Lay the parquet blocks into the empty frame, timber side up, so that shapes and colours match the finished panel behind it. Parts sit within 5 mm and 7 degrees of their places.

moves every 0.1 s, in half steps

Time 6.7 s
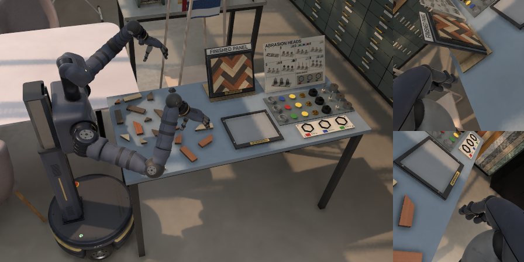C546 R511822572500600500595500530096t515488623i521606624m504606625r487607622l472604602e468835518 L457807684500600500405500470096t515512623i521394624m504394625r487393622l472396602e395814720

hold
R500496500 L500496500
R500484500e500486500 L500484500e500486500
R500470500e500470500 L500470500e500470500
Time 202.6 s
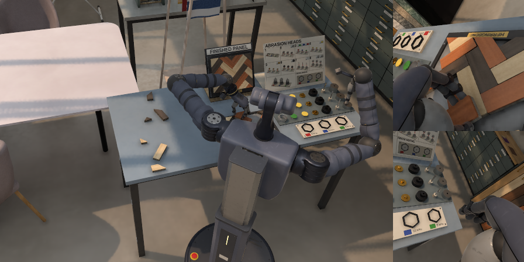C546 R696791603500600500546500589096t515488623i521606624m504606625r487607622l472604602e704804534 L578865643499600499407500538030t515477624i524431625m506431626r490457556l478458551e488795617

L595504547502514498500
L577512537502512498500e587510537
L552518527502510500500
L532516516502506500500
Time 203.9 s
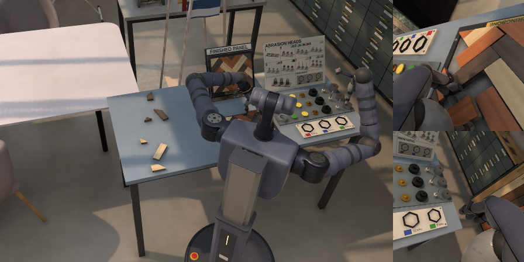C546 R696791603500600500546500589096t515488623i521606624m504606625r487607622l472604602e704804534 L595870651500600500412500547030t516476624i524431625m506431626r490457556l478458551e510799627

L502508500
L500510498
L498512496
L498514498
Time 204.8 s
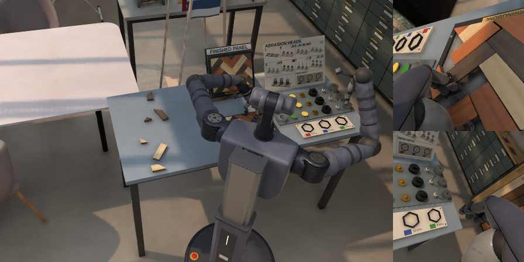C546 R696791603500600500546500589096t515488623i521606624m504606625r487607622l472604602e704804534 L594874651500600500412500547030t516477624i524431625m506432625r490457556l478458551e511802627

Lt500491498i499504499m500505498
Lt499500500i500501500m500501500
Lt500501500i500498500m500498500
Lt500502500i500497500m500497500
Lt500503500i500496500m500496500
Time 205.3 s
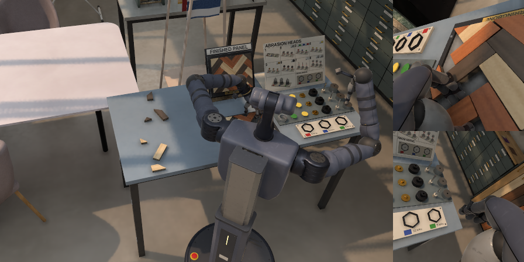C546 R696791603500600500546500589096t515488623i521606624m504606625r487607622l472604602e704804534 L595874651500600500412500547034t516479624i524429625m506429626r490457556l478458551e511802627

Lt500507500i500493500m500492500r500501502l500501501
Lt500508500r500504504l501502505
Lt499509500r500501505l500501503
Lt498508500r500503505l501502505
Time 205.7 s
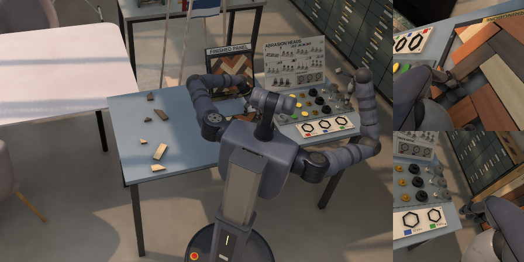C546 R696791603500600500546500589096t515488623i521606624m504606625r487607622l472604602e704804534 L595874651500600500412500547045t517482624i524422625m506422626r490459559l478460554e511802627

Lt498508500r500500506l501501504
L498496502t497508500
L498486502t497508500l500500502
L494474500500498500500t499501500l500500502
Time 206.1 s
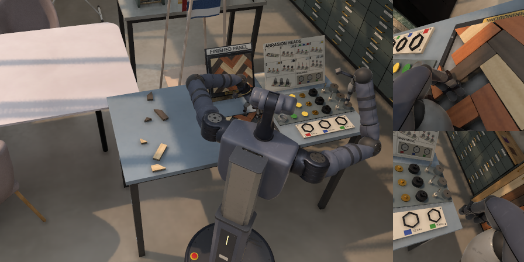C546 R696791603500600500546500589096t515488623i521606624m504606625r487607622l472604602e704804534 L594873651500600500412500547052t514489624i524422625m506421626r490460565l479461558e511801627

L486464498500494500500t500496500r500500501e480476496
L466466498500488500500t501495500e456474487
L444476499500478500500e436480481
L418490499500472500500e415488465
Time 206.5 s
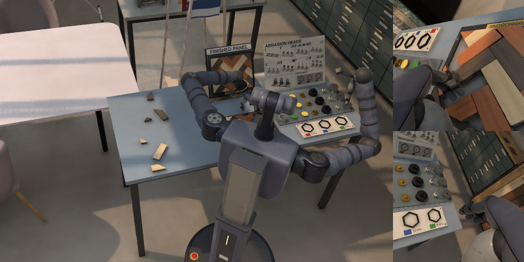C546 R696791603500600500546500589096t515488623i521606624m504606625r487607622l472604602e704804534 L588866651500600500408500539049t515485624i524422625m506421626r490460566l479461560e502796624

L392498500498470500500e399494451
L376498500498470498500e393498438
L370500500500472500500e397502429
L372500498500472500500e405504423
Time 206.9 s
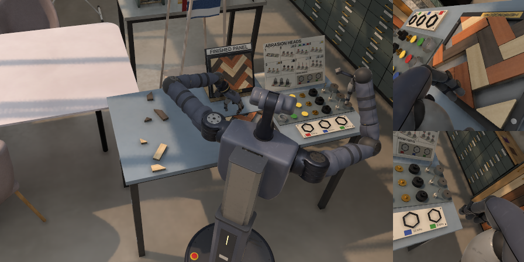C546 R696791603500600500546500589096t515488623i521606624m504606625r487607622l472604602e704804534 L563866651500600500402500518048t515485624i524422625m506421626r490460566l479461560e480796611

L372500498500472500500e413504419
L372500500500472500500
L372500500498472502500
L372500500498470502500
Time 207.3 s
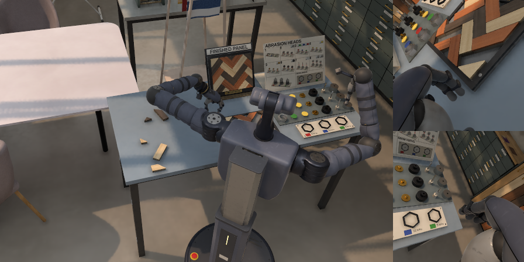C546 R696791603500600500546500589096t515488623i521606624m504606625r487607622l472604602e704804534 L536866650501600500400501497048t515485624i524422625m506421626r490460566l479461560e464797594

L372500500500470502500
L370500500500472500500
L370500500500472500500e469510428
L372500500500470502500e475514432
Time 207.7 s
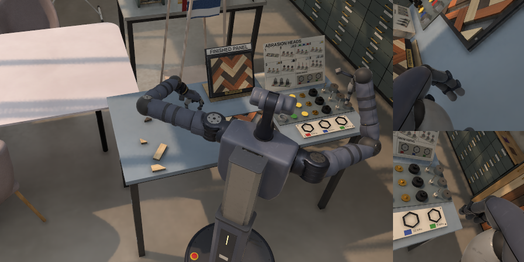C546 R696791603500600500546500589096t515488623i521606624m504606625r487607622l472604602e704804534 L508866650501600500403501475048t515485624i524422625m506421626r490460566l479461560e455798577

L372500500498470502500
L376502500498472500500
L380506500500472500500
L394510500500472502500
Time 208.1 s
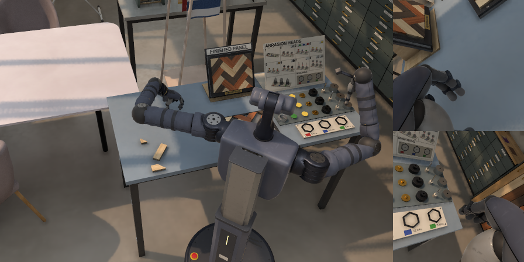C546 R696791603500600500546500589096t515488623i521606624m504606625r487607622l472604602e704804534 L481867650501600500411501455048t515485624i524422625m506421626r490460566l479461560e451800566

L416518499500474502500
L442522499500480500500
L464520501500486500500
L480514500
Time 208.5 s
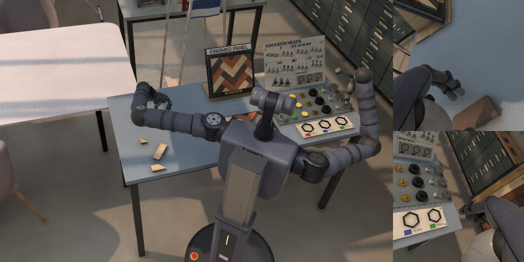C546 R696791603500600500546500589096t515488623i521606624m504606625r487607622l472604602e704804534 L467871650501600500419500442048t515485624i524422625m506421626r490460566l479461560e451800563

L494506500500498502500
hold
hold
hold
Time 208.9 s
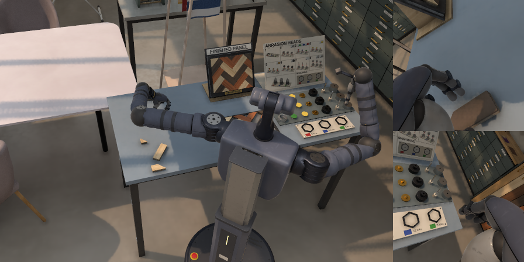C546 R696791603500600500546500589096t515488623i521606624m504606625r487607622l472604602e704804534 L467871650500600500419500441048t515485624i524422625m506421626r490460566l479461560e451800564

L500512500
L500524500
L502524502
L500518500
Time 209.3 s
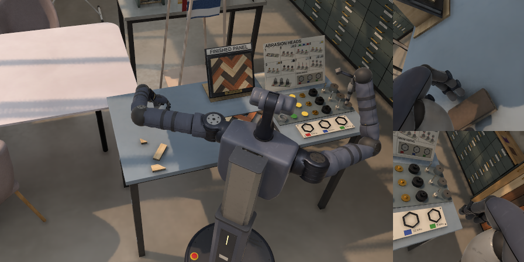C546 R696791603500600500546500589096t515488623i521606624m504606625r487607622l472604602e704804534 L467875650500600500419500441048t515485624i524422625m506421626r490460566l479461560e451801565

L500508500
hold
hold
hold
Lt500496500i500504500m500505499
